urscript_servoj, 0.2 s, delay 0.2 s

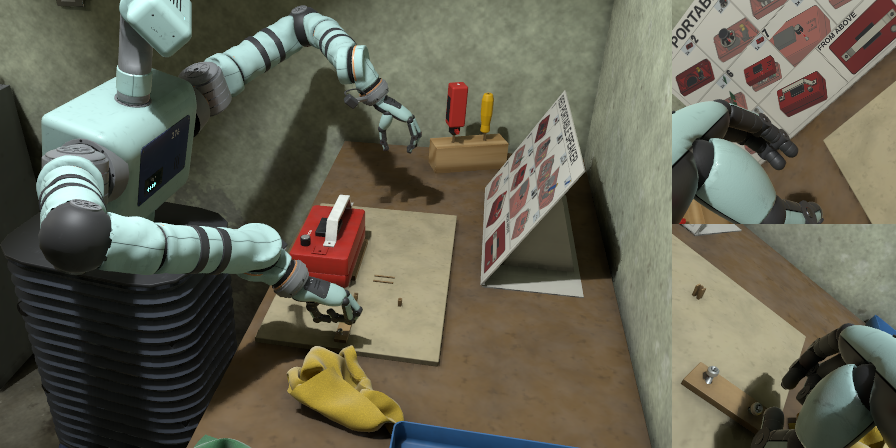R joints 102 79 -103 122 -156 49 -96, 556 -199 47, 13 19 -97, 99 5 14, 10, tips 14 24 90, 15 56 91, 5 37 62. L joints 110 86 -85 118 96 -85 99, 550 265 178, 0 0 -100, -98 -20 0, 38, tips 12 -14 105, 20 -65 105, 5 -65 105. Torso joints 155. Base. Camera 834 -1054 769, -27 82 -50, 95 30 -1
servoj([1.7730, 1.3706, -1.7908, 2.1212, -2.7314, 0.8541, -1.6695]) # right
rq_move(224) # right
set_thumb([0.014, 0.024, 0.090]) # right
set_index([0.015, 0.056, 0.091]) # right
set_middle([0.005, 0.037, 0.062]) # right
servoj([1.9195, 1.4971, -1.4775, 2.0674, 1.6786, -1.4909, 1.7221]) # left
rq_move(136) # left
set_thumb([0.012, -0.014, 0.105]) # left
set_index([0.020, -0.065, 0.105]) # left
set_middle([0.005, -0.065, 0.105]) # left
set_torso([0.155])
set_base([0.000, 0.000, 0.0000])

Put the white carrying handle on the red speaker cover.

servoj([1.7761, 1.3734, -1.7905, 2.1236, -2.7291, 0.8549, -1.6715]) # right
set_thumb([0.014, 0.023, 0.091]) # right
set_middle([0.005, 0.037, 0.063]) # right
servoj([2.0398, 1.3141, -1.5169, 2.1900, 1.7259, -1.6142, 2.0090]) # left
rq_move(127) # left
set_thumb([0.012, -0.013, 0.105]) # left
set_index([0.020, -0.066, 0.105]) # left
set_middle([0.005, -0.066, 0.105]) # left
set_base([0.000, 0.000, 0.0001])
